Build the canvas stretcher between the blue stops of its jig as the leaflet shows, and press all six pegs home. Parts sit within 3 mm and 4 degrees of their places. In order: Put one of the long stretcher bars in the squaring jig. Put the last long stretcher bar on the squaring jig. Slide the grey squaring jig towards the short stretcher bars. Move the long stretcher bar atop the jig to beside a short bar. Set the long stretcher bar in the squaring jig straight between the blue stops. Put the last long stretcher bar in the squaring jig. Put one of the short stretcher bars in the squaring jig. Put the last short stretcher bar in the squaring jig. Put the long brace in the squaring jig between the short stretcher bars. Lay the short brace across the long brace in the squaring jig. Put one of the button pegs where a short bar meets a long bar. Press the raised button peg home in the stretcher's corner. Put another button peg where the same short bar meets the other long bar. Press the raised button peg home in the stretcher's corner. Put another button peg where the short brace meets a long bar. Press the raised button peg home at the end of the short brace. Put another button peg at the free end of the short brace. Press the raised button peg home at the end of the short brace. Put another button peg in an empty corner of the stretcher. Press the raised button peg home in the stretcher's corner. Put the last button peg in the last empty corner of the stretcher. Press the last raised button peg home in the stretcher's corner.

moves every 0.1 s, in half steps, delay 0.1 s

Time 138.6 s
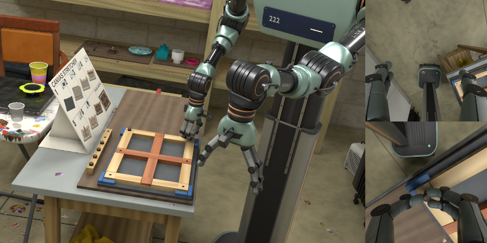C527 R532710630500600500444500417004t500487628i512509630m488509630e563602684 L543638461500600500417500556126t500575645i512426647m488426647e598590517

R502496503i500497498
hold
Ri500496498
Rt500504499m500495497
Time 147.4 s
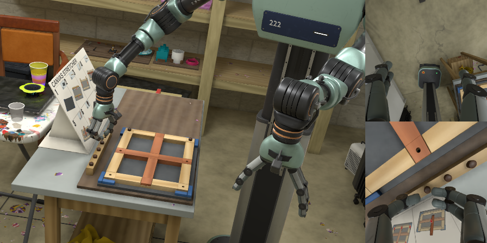C527 R450707604500600500444500417019t500481630i512517631m488517631e497598645 L565638444500600500409500541126t500575645i512426647m488426647e610590509

hold
hold
hold
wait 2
R503496501
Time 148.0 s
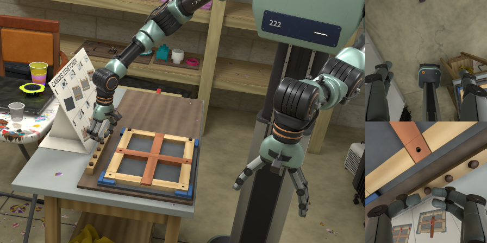C527 R450707604500600500444500417019t500481630i512517631m488517631e497599645 L565638444500600500409500541126t500575645i512426647m488426647e610590509

hold
R503496501
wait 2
R504510500
R504522500
R503526498
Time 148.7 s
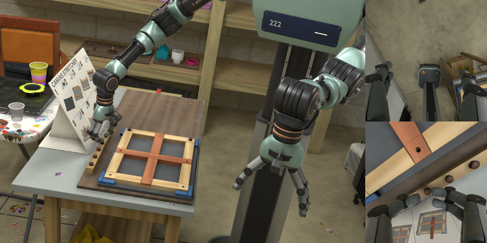C527 R450709604500600500444500417019t500481630i512517631m488517631e498601643 L565638444500600500409500541126t500575645i512426647m488426647e610590509

R502520499t500503500i500496500m500495500
R503512501t500504500i500495500
Ri500495500m500495500
R503500501498502501500t500504500i500495500m500495500
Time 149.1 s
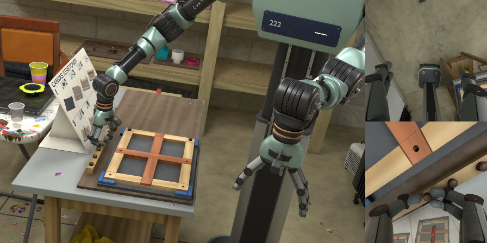C527 R450712604500600500444500417011t500485630i512513631m488513631e499603641 L565638444500600500409500541126t500575645i512426647m488426647e610590509

Ri500495500m500495500
Rt500503500i500495500m500495500
Rt500499500i500495500m500499500
Rt500501499i500499499m500499499
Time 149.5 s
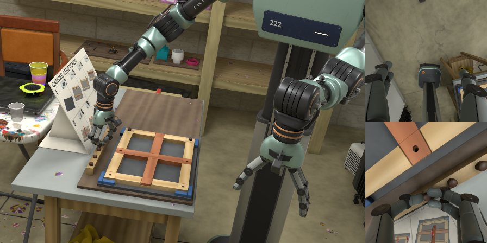C527 R450712604500600499443499418005t500486630i512509631m488510631e499603641 L565638444500600500409500541126t500575645i512426647m488426647e610590509

Rt500503498i500499498m500498498
Rt500505497i500498498m500496498
R504498502
R504490502t500505498i500496498
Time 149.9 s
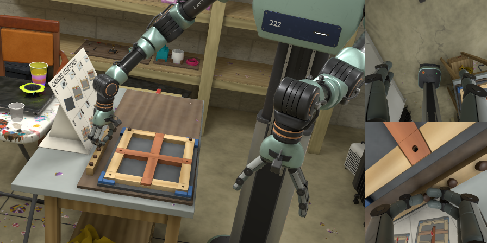C527 R450713604500600499443499418005t500487629i512509630m488510630e499603641 L564638444500600500409500541126t500575645i512426647m488426647e610590509

R504482502m500495498
R503472501
R504464500
R516452495
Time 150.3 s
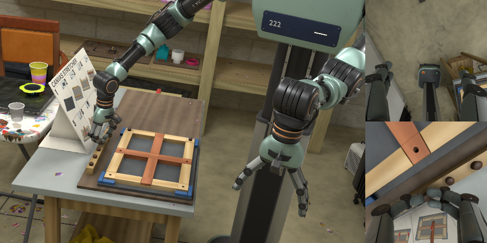C527 R450708604500600500443499418004t500488629i512509630m488510631e498600644 L564638444500600500409500541126t500575645i512426647m488426647e610590509

R532446487
R560462472
R580484462
R576502464
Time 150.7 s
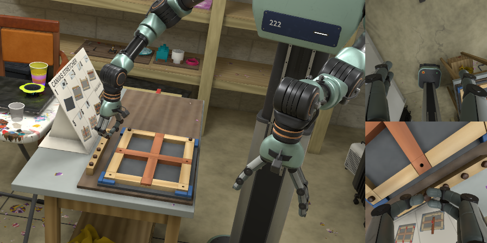C527 R460701599499600499443499418004t500488629i512509630m488510631e497594651 L564638444500600500409500541126t500575645i512426647m488426647e610590509

R557510474
R531514485
R514514496
R502512503
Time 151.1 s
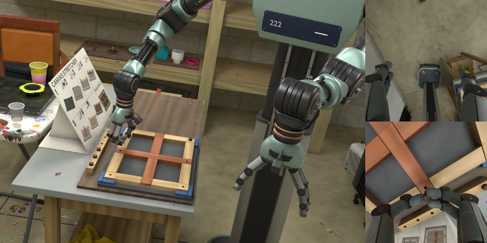C527 R468704595500600500443499418004t500488629i512509630m488510631e502599650 L565638444500600500409500541126t500575645i512426647m488426647e610590509

R499508503
hold
hold
R503498501m500494496
hold
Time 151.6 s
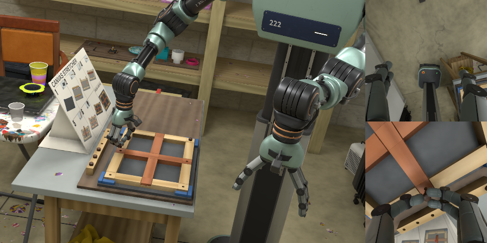C527 R468705595500600499443499418004t500488629i512509630m488510631e503600650 L564638444500600500409500541126t500575645i512426647m488426647e610590509

hold
R503502501500498500500
R503506501
R504510500
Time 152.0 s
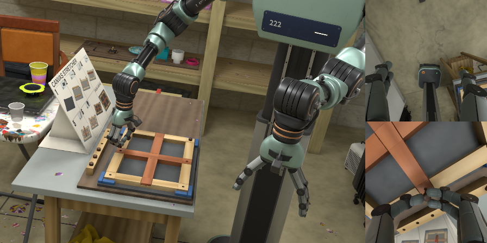C527 R468706595500600499444499417004t500488629i512509630m488509631e503601649 L565638444500600500409500541126t500575645i512426647m488426647e610590509

R504510500
R503508501
R501508502
R502508503
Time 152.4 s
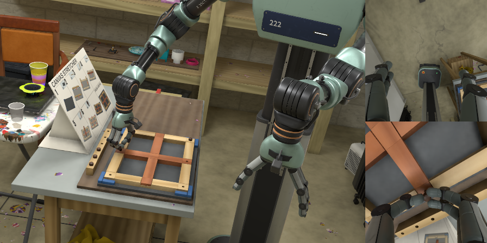C527 R468708595500600500444500417004t500488629i512509630m488509631e505603648 L565638444500600500409500541126t500575645i512426647m488426647e610590509

R502508503
R502506503
R504506502
R504506502
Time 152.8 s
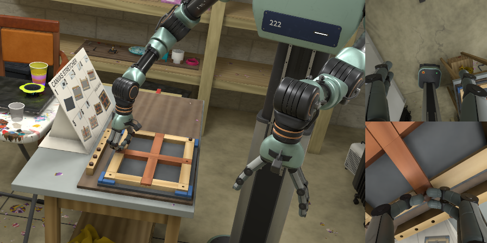C527 R468710595500600499444499417004t500488629i512509630m488509631e506604647 L565638444500600500409500541126t500575645i512426647m488426647e610590509

R501496502
hold
hold
R503496501
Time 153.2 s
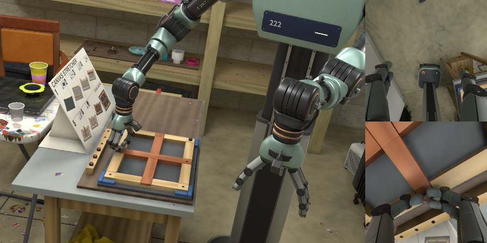C527 R468710595500600499444500417004t500488629i512509630m488509631e505604647 L564638444500600500409500541126t500575645i512426647m488426647e610590509

hold
hold
R503494501t500502499i500498499m500497498
Rt500501500i500499500m500499500
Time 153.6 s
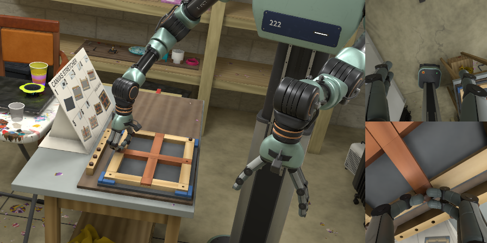C527 R468710595500600500444499417004t500488629i512509630m488509631e505604647 L564638444500600500409500541126t500575645i512426647m488426647e610590509

Rt500499500i500501500m500501500
Rt500497500i500503500m500503500
R503494501t500496499i500504499m500504499
R504492502t500494500i500507500m500507500
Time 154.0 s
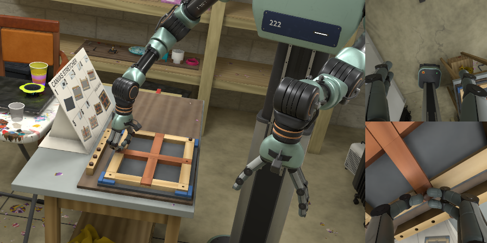C527 R468710595500600499444499417008t500486629i512510630m488511631e505604647 L565638444500600500409500541126t500575645i512426647m488426647e610590509

R504482502502500499500t500496500i500506500m500506500
R503472501
R498476497
R495488492i500501500
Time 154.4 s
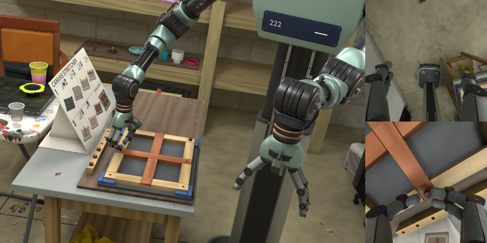C527 R468706595500600500444500417018t500481629i512517630m488517631e503601649 L565638444500600500409500541126t500575645i512426647m488426647e610590509

R493496485
R490500480
R493508485
R498514494
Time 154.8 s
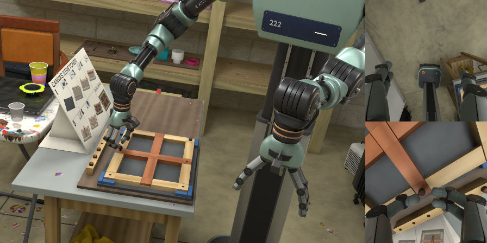C527 R466706592500600500444500417019t500481629i512517630m488518631e503603646 L565638444500600500409500541126t500575645i512426647m488426647e610590509

R504516502
R505516504
R504516507t500500501
R504520507
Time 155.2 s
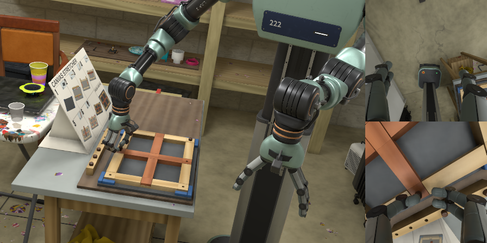C527 R466709592501600500444501417018t500482628i512517630m488518631e505606644 L565638444500600500409500541126t500575645i512426647m488426647e610590509

R504524507
R503528505t500498504
R502522503t500497505
R502518503498500501500
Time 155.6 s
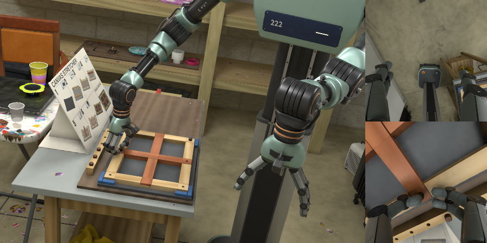C527 R466712593500600501444501417016t500485624i512517630m488518631e506607643 L565638444500600500409500541126t500575645i512426647m488426647e609590509

Rt500495508
Rt500494509
R501514502t500493510
R501498502t500492510
R501480502t500491511
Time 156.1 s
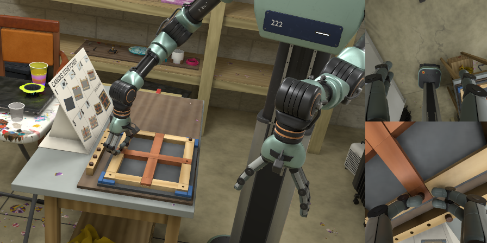C527 R466711593500600501444501417015t500485625i512517630m488518631e506607643 L565638444500600500409500541126t500575645i512426647m488426647e610590508

R502466503t500491509
R500456504t500493506
R482458502t500501498
R461468498t500505494
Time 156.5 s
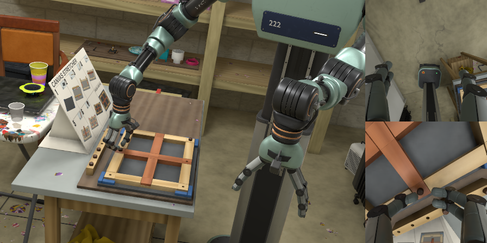C527 R465705593500600500444500417025t500476636i512517630m488518631e501601647 L564638444500600500409500541126t500575645i512426647m488426647e609590509

R440484495
R432496493
R441508497
R461514498
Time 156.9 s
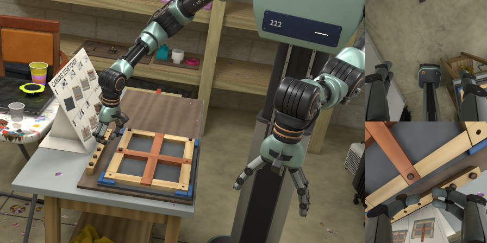C527 R453702592500600500444500417019t500481630i512517630m488518631e497601641 L565638444500600500409500541126t500575645i512426647m488426647e610590509

R482516502
R497512502
R502508503
R503506501
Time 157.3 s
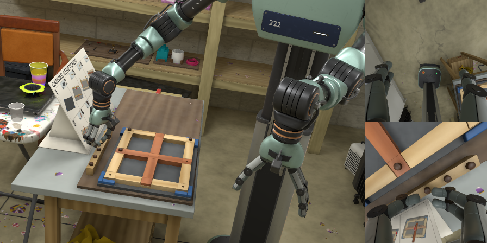C527 R449706592500600500444500417019t500481630i512517630m488518631e498604637 L565638444500600500409500541126t500575645i512426647m488426647e610590509

hold
hold
hold
hold
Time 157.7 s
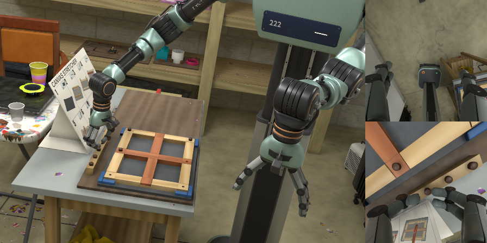C527 R449707591500600500444500417019t500481630i512517630m488518631e498604637 L564638444500600500409500541126t500575645i512426647m488426647e610590509

R501510502
R501522502
R501526502
R502522499t500504499i500496500m500495499
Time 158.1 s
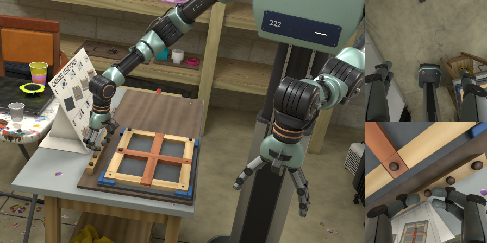C527 R449711592500600500444500417019t500481630i512517630m488518631e499607634 L565638444500600500409500541126t500575645i512426647m488426647e610590509

R502514499i500495500
R503504501t500504500m500495500
Rt500503500i500495500m500495500
Rt500503500i500496500m500495500
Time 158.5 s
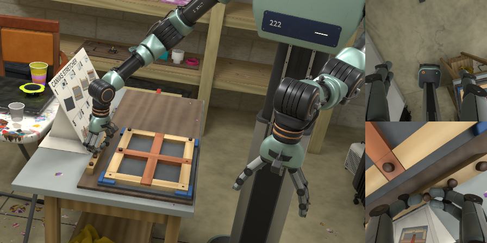C527 R449713592500600500444500417009t500485629i512512630m488512630e500608632 L565638444500600500409500541126t500575645i512426647m488426647e610590509

Rt500503500i500495500m500495500
Rt500504500i500495500m500495500
Rt500500499i500499500m500499500
Rt500502498i500499498m500499498
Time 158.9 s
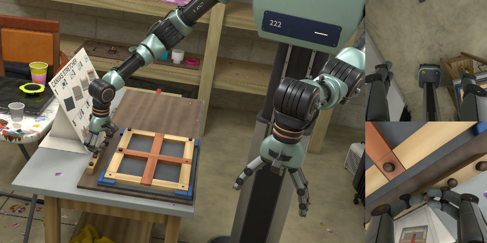C527 R449712591500600500444500417005t500487630i512509631m488509631e500608632 L565638444500600500409500541126t500575645i512426647m488426647e610590509

Rt500504497i500498498m500497498
Rm500497498
R503492501t500505498i500496498m500496498
R503482501
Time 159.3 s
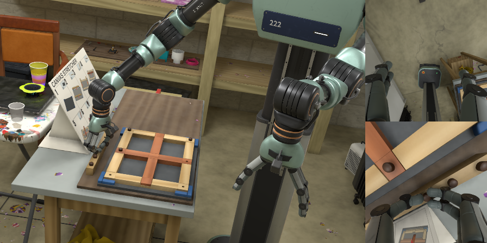C527 R449712591500600500444500417005t500488628i512510630m488509630e500608632 L564638444500600500409500541126t500575645i512426647m488426647e610590509

R501472502
R506464501m500495498
R527454502
R557450500
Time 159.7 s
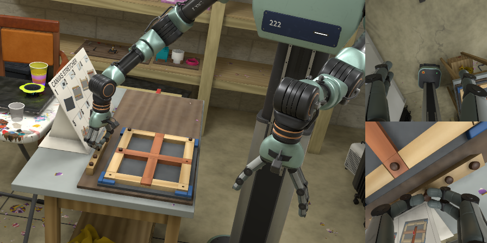C527 R450706591500600500444500417004t500488629i512509630m488509631e498604638 L564638444500600500409500541126t500575645i512426647m488426647e610590509

R593462501
R618482499
R631494498
R630498496
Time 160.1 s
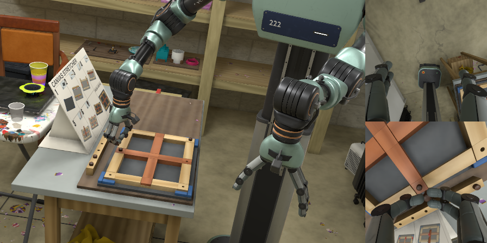C527 R472701591500600500444500417004t500488629i512509630m488509631e503599651 L565638444500600500409500541126t500575645i512426647m488426647e610590509

R633500497
R628500497
R629500499
R631498498
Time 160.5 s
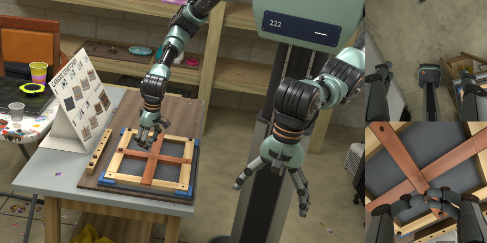C527 R499701590500600500444500417004t500488629i512509630m488509631e520605657 L565638444500600500409500541126t500575645i512426647m488426647e610590509

R628498497
R624498498500500500500
R608504498
R580510499
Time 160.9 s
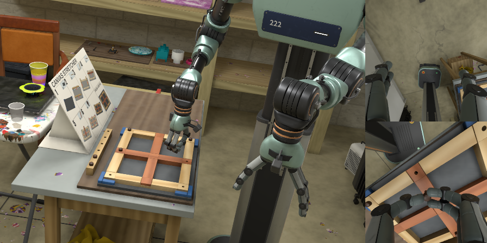C527 R523701590500600500444500417004t500488629i512509630m488509631e547610658 L565638444500600500409500541126t500575645i512426647m488426647e609590509

R545516500
R516516499
R501514502
R499510503
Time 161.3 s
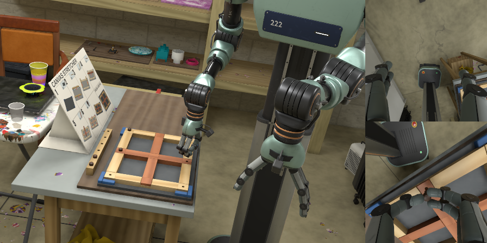C527 R529705589500600500444500417004t500488629i512509630m488509631e555611656 L565638444500600500409500541126t500575645i512426647m488426647e609590509

hold
hold
hold
R500502500
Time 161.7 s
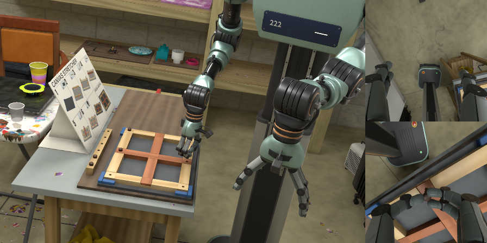C527 R529705590500600500444500417004t500488629i512509630m488509631e555611656 L565638444500600500409500541126t500575645i512426647m488426647e610590509

R500506500
R499510498
R500510500
R501510502t500503499m500495496
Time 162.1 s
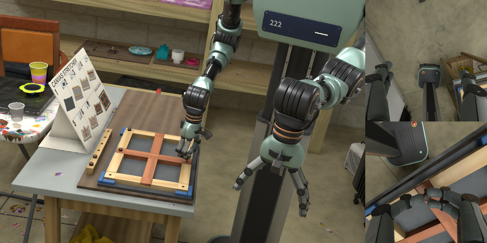C527 R529707589500600500444500417004t500488629i512509630m488509631e555612655 L565638444500600500409500541126t500575645i512426647m488426647e610590509

R502510503
R501510502
R501508502
R501508502
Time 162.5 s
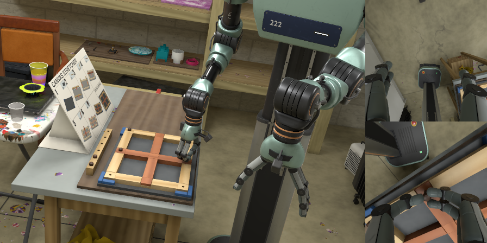C527 R529710589500600500444500417004t500488629i512509630m488509630e555613654 L565638444500600500409500541126t500575645i512426647m488426647e610590509

R501508502
R501498502
hold
hold
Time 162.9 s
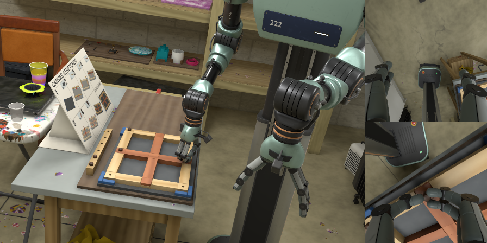C527 R529710589500600500444500417004t500488629i512509630m488509630e555613654 L565638444500600500409500541126t500575645i512426647m488426647e610590509

hold
hold
hold
R501496502i500497499m500496498
Rt500502499i500498499m500498499
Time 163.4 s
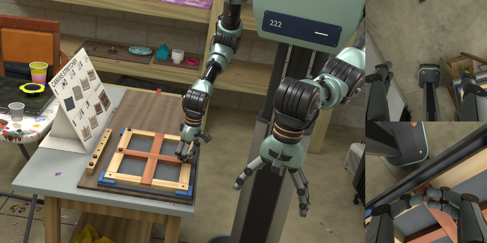C527 R529710590500600500444500417004t500488629i512509630m488509630e555613654 L565638444500600500409500541126t500575645i512426647m488426647e610590509

Rt500499500i500501500m500501500
Rt500498500i500502500m500502500
R501496502t500497500i500503500m500503500
R501492502t500496500i500504500m500504500
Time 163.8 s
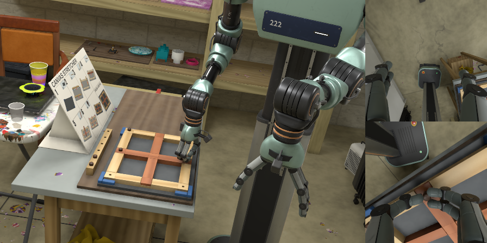C527 R529710590500600500444500417007t500486629i512510630m488510630e555612654 L565638444500600500409500541126t500575645i512426647m488426647e610590509

R503482501t500495500i500506500m500506500
R503472501t500497500m500506500
R501476497i500504500
R496490493
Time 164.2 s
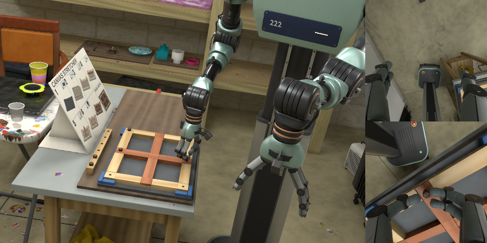C527 R529706589500600500444500417017t500482629i512516630m488516630e555611655 L565638444500600500409500541126t500575645i512426647m488426647e610590509

R490498485
R487500480
R493508485
R500516496
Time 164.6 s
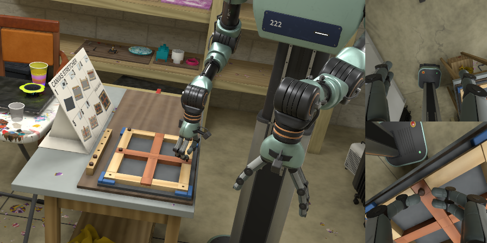C527 R526706586500600500444500417019t500481629i512517630m488517630e553614653 L565638444500600500409500541126t500575645i512426647m488426647e610590509

R504520502
R503518505
R504520507
R503522505t500499502
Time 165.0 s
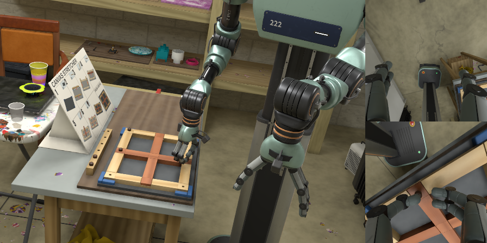C527 R527709586500600500444500417018t500482628i512517630m488517630e553614651 L565638444500600500409500541126t500575645i512426647m488426647e610590509

R502526503
R500528504t500498504
R499522503t500497506
Rt500496507
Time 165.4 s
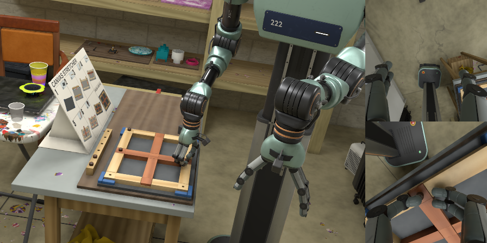C527 R528712587500600501444501417015t500485623i512517630m488517630e554615651 L565638444500600500409500541126t500575645i512426647m488426647e609590508

R498518501t500494509
Rt500493510
R498514501t500492511
R498500501t500492512
R498482501t500491512
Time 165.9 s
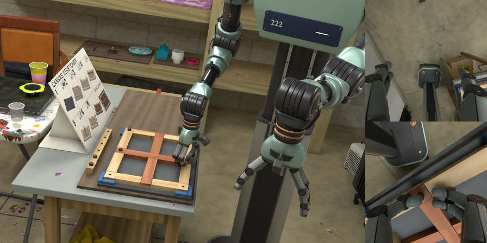C527 R527712587500600501444501417016t500484625i512517630m488517630e553615651 L565638444500600500409500541126t500575645i512426647m488426647e610590508

R499468503498502501500t500491511
R496458505t500493507
R469460500t500500499
R436472496t500505494
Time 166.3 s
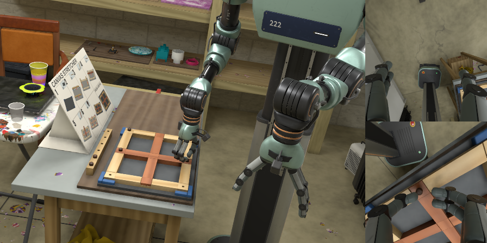C527 R526705587500600500444500417025t500475637i512517630m488517630e550612655 L564638444500600500409500540126t500575645i512426647m488426647e609590509

R402488491t500506493
R382496489
R377498488
R379496489
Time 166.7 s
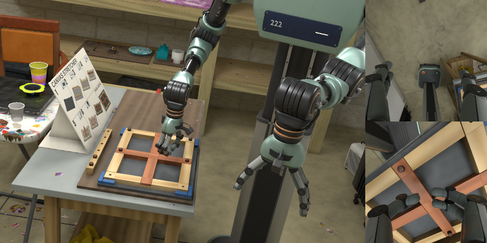C527 R505703585500600500444500417019t500481630i512517630m488517630e525610653 L565638444500600500409500541126t500575645i512426647m488426647e609590509

R382496489
R379496489
R378496487
R377498488
